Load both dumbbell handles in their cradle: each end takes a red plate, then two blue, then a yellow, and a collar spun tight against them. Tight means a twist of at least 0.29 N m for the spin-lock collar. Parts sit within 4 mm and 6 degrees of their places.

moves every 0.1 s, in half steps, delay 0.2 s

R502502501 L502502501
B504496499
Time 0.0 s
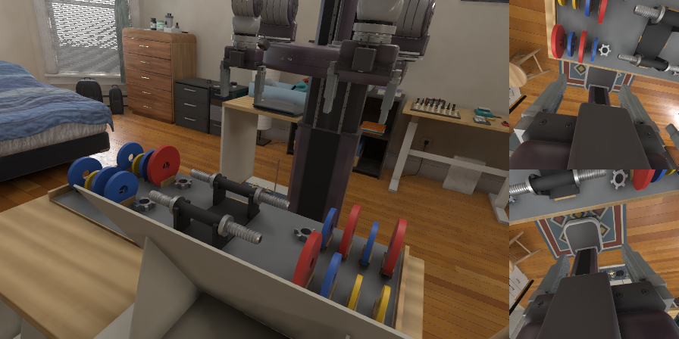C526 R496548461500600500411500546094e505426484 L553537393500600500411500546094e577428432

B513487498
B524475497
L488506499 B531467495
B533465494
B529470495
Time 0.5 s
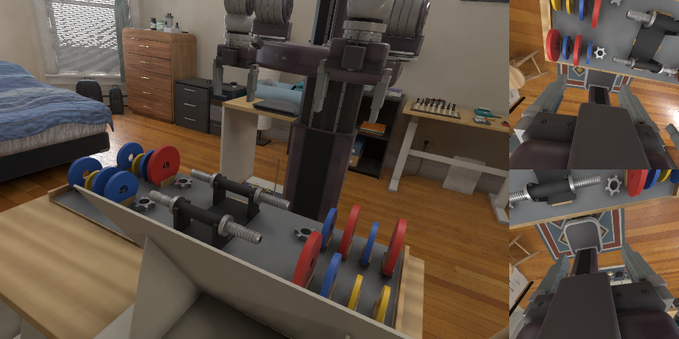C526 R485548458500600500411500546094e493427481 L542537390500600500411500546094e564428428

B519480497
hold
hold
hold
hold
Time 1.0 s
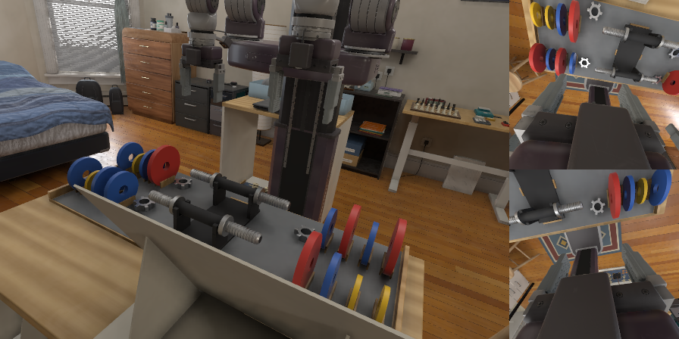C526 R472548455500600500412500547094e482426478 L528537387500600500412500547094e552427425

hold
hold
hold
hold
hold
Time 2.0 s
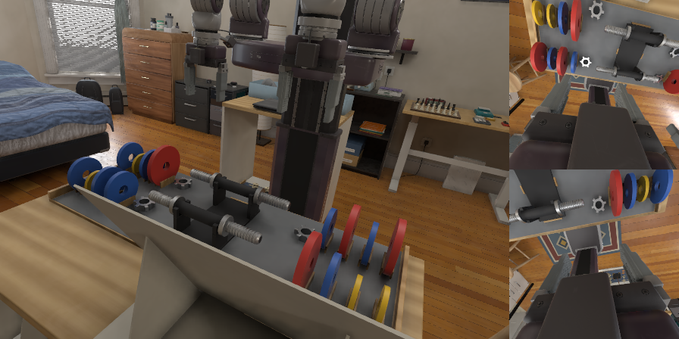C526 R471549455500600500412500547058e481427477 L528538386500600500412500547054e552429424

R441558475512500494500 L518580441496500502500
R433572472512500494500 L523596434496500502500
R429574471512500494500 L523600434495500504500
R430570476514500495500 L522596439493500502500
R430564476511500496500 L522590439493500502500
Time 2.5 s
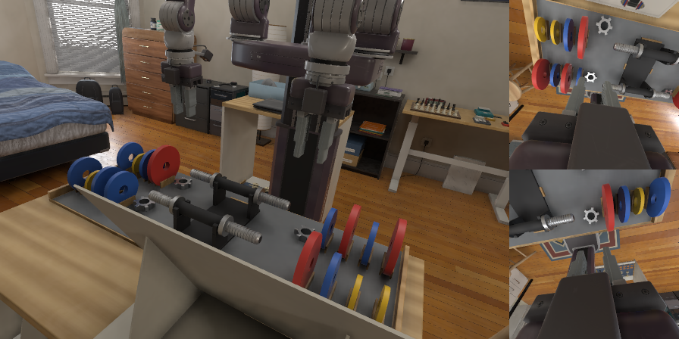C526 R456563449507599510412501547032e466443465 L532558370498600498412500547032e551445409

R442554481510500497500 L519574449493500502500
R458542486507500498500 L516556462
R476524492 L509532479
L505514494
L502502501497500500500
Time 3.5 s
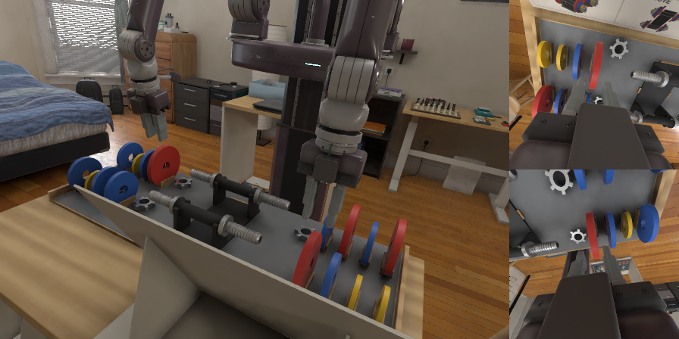C526 R442576444510598518412500547032e455459459 L536576358497600494412500547032e553463399

R507550510 L498550499
R506546509 L498546499
R506540509 L500540500
R502524507 L500526500
R502510504
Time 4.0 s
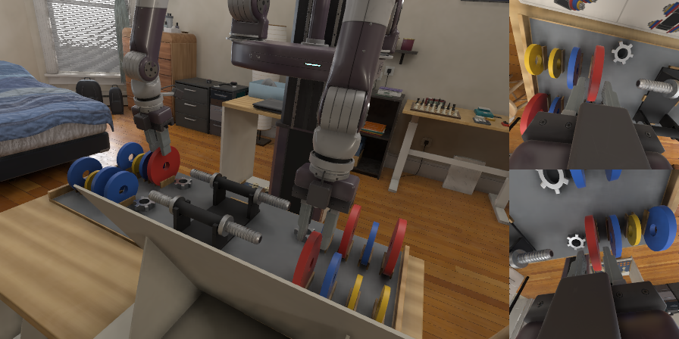C526 R443588446510598518412500547032e454468457 L535588357497600494412500547032e551473397

hold
hold
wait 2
R500502503500500500468 L500502503499500502468
hold
hold
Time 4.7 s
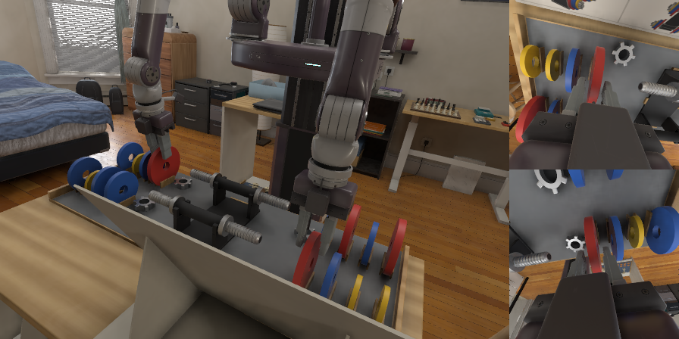C526 R444589446510598518412500547030e454469457 L535589357497600494412500547020e551474397

hold
R502494501 L502496501
R502474501 L502486501
R501446498 L502470501
R501414496 L502448501
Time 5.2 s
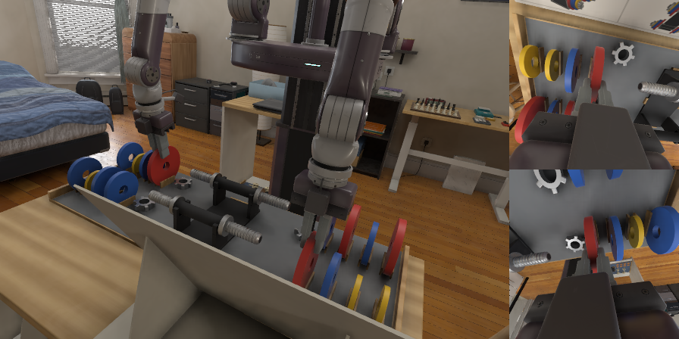C526 R444588446510598518412500547014e454468457 L535589358497600494412500547015e551474397

R502398484499500502500 L500428503
R502414454492500504500 L498422503
R504444425487500507500 L487438507
R506476406483500509500 L467478517
R507496399483500509500 L451510525
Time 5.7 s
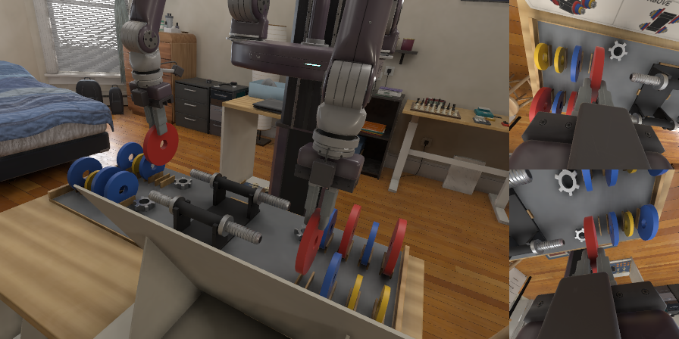C526 R444569438507599513412500547014e460452459 L534574358496600494412500547015e552461400

R506516404483500509500 L447524530
R505532411483500509500 L447524530
R505546421484500508500 L451522531
R505550434488500506500 L461520528
R505542451491500506500 L471512521
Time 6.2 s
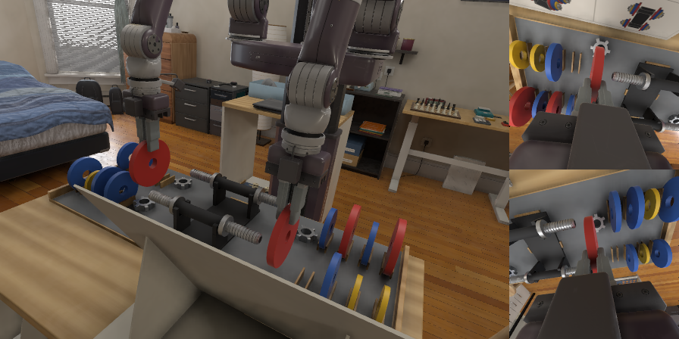C526 R445576413499600499412500547014e465462450 L521580365497600494412500547015e543466403

R503528470492500504500 L483506512
R502508484 L492498507
hold
hold
hold
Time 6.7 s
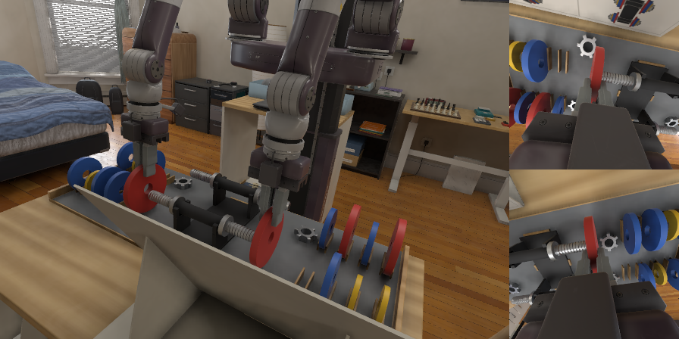C526 R446583405497600494412500548014e466470447 L516583367497600494412500547015e539468405

hold
hold
R500494503 L502494504
hold
hold
hold
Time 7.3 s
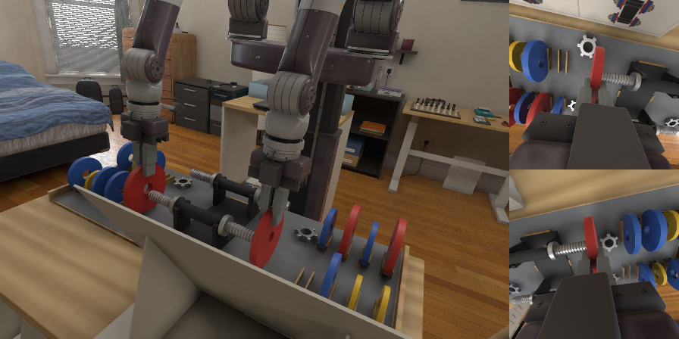C526 R446583405497600494412500548014e465470447 L516583367497600494412500547015e539468405

R506504499 L498504506
R510514497 L494514508
R515514497 L490516510
R516506495 L486506509
R520498493 L482500514
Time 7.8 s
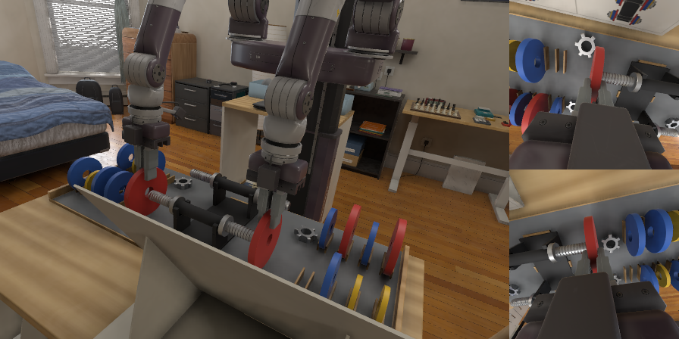C526 R447586404497600494412500548014e466473446 L515586368497600494412500547015e538471405

R526496492 L478496519
R535494487 L470494520
R541494483 L465492523
R543494480 L461494525
R542494482 L461494525
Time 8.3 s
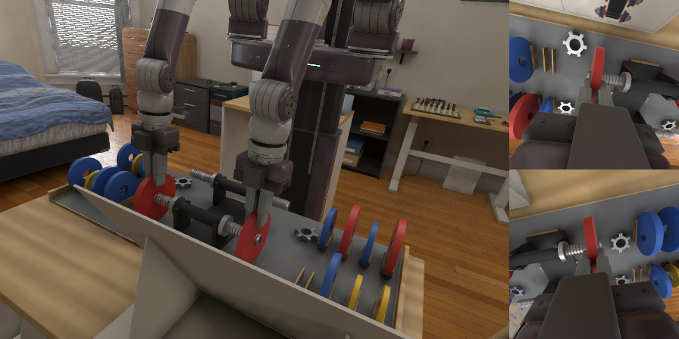C526 R455587400497600494412500548014e471474443 L508587372497600494412500547015e534473408

R537494485 L469494521
R529494489 L477492517
R523494493 L481492515
R520494493 L483494512
R512494497 L490494507
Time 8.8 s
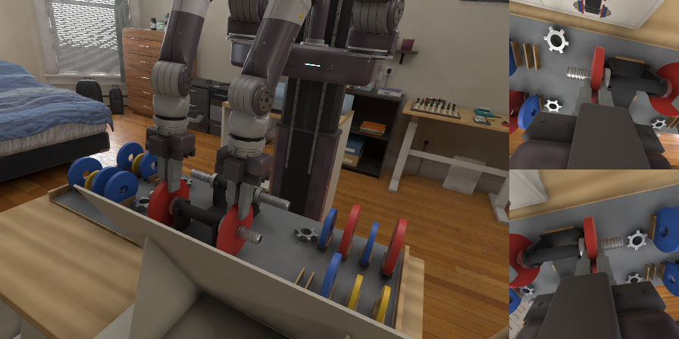C526 R463587396497600494412500548014e477475441 L500587377497600494412500547015e529473411

hold
hold
R502494504
hold
R503494502500500500500
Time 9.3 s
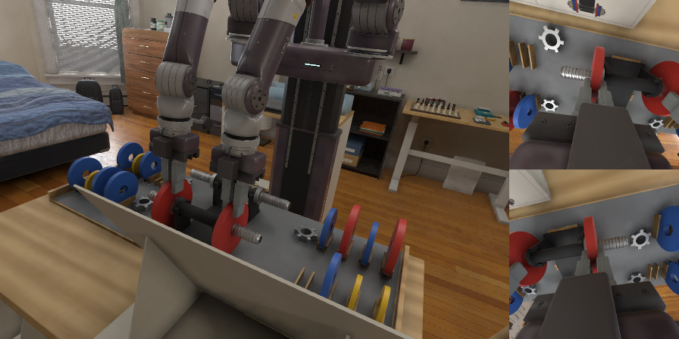C526 R464587395496600494412500548014e477475441 L498587377497600494412500547015e528474412

hold
R503500502500500500514 L500500503500500500514
R503500502500500500506 L500500503500500500506
R502500504 L504500505
hold
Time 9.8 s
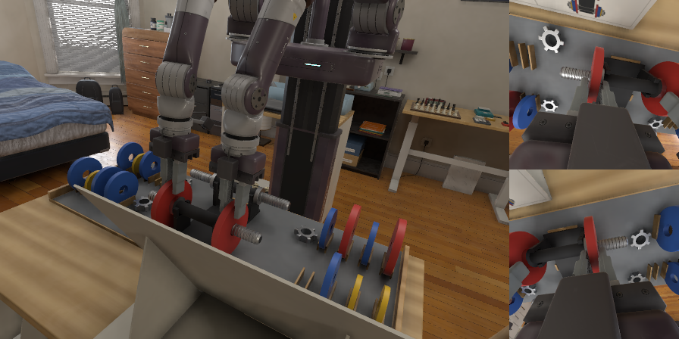C526 R464587395496600494412499548023e478475441 L498587377497600493412500547020e528474412

R499502502 L502502501
R502484501498500499500 L500488503
R502460504 L502470504
R500432510 L505446506
R493412515 L512428507
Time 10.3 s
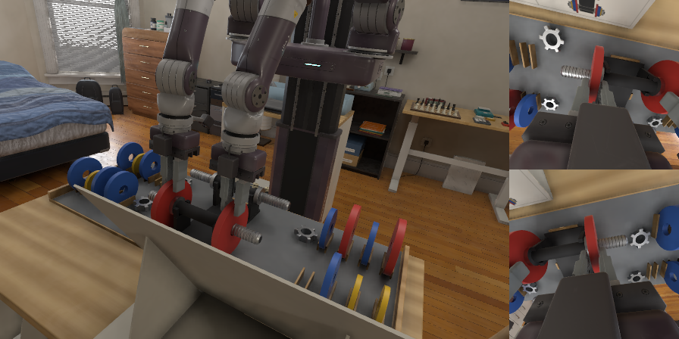C526 R464583395496600494412500547020e478472441 L498584378497600494412500547021e528471412

R475406523 L535430507504500498500
R453416535 L564448506508500496500
R432442543500500500500 L585472504510500493500
R417466550 L593488503510500493500
R407488555499500502500 L598500504512500494500
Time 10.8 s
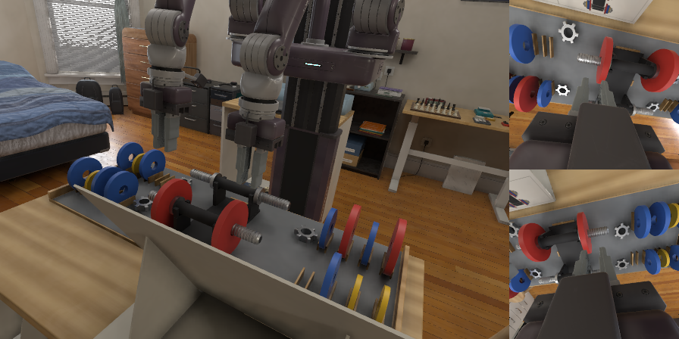C526 R455562402496600492412500547020e473453450 L510569379499600497412500547021e536456412

R403500554 L599504505513500493500
R403512554499500502500 L599504505513500493500
R403520551 L599506505512500491500
R407532549498500503500 L598512507512500491500
R408540548 L597516509510500493500
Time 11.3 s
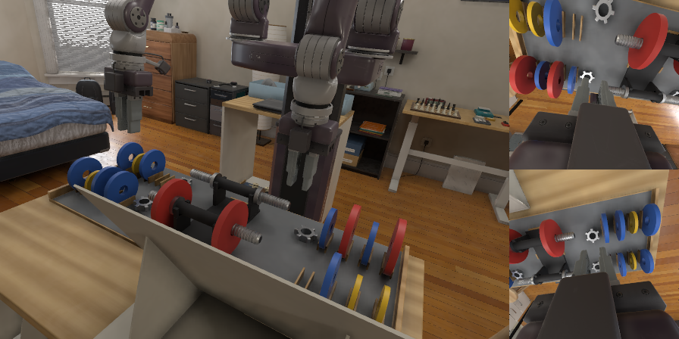C526 R431562416496600491412501547020e458453458 L534569379504600508412500548021e548453407

R412548543 L592520508510500493500
R415554538 L590524508510500493500
R430550532499500504500 L572524508508500493500
R449540524 L554518506505500496500
R471522515 L532510504
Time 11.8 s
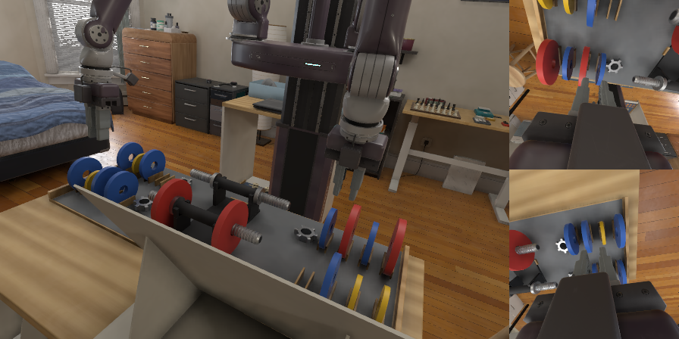C526 R409574426495599490412501547020e444465463 L556574380509598517412500548021e560456401

R490510507 L515504504501500498500
L503502502
R502502501
hold
hold
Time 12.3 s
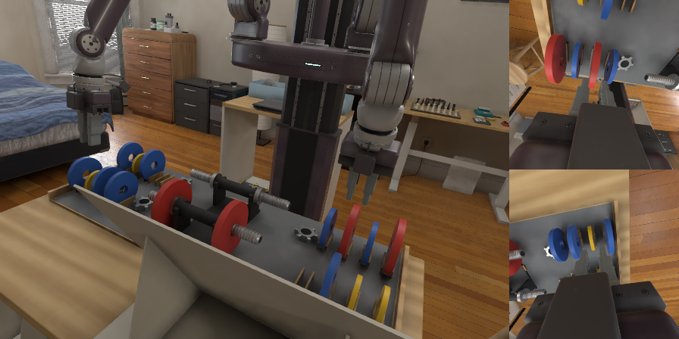C526 R405577427494599490412499547020e442468464 L560575381510598518412500548021e562457400

hold
R502502504
hold
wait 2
L505520506499500502512
L507540510
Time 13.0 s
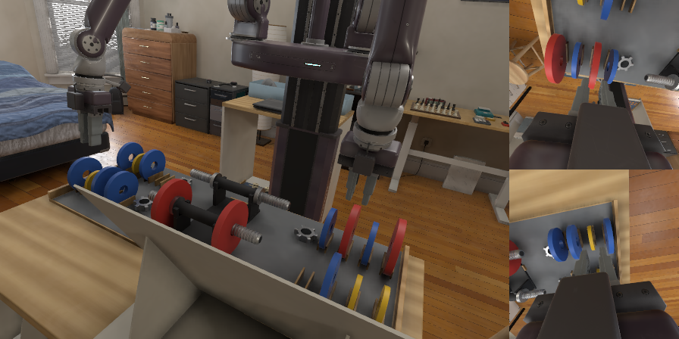C526 R405577428494599490412499547020e442468464 L560575380510598518412500548021e562457400

L507550510497500500500
L506550509
L506546509
L504538508
L502522507
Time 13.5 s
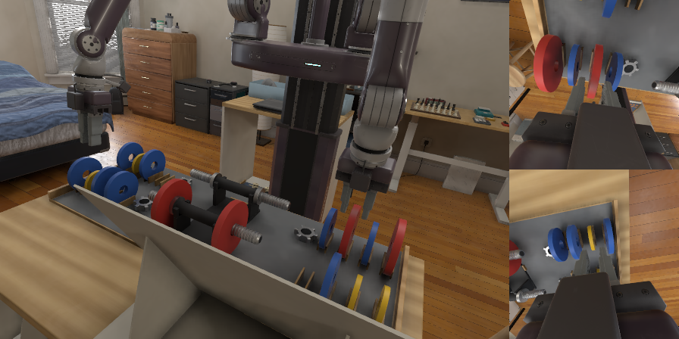C526 R405577428494599490412499547020e442468464 L562586383510598517412500548033e562466397

L502508504
L502502501
hold
L502502501499498502468
hold
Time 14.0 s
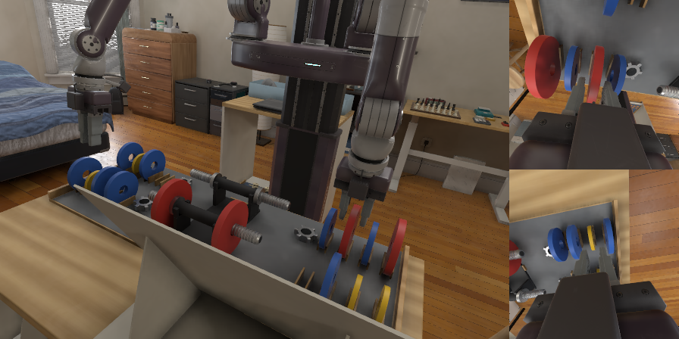C526 R405577428494599490412499547020e442467464 L562589383509598517412500548033e562468397

L502500501500500500500
hold
L500496503
L502476501
L500446500
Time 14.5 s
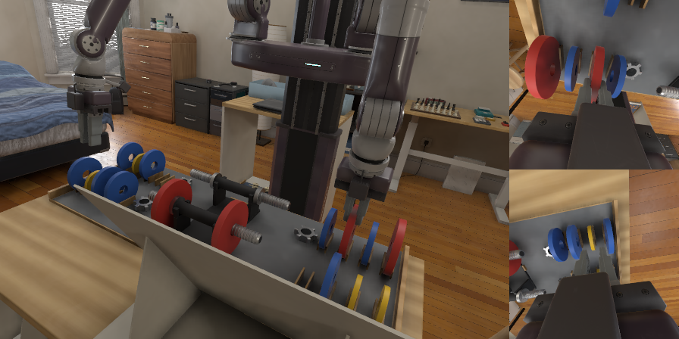C526 R405577427494599490412499547020e442468464 L562589383509598516412500547014e562468397

L500410500
L499382502
L499372502
L496374502
L484386511
